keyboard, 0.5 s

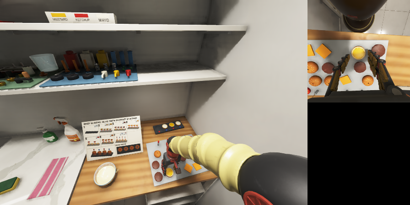R 106 750 308, 0 100 0, -96 0 -27, 65. Base. Camera 807, 0 57 82, 100 0 0

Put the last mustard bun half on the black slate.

> d2 f25 s3
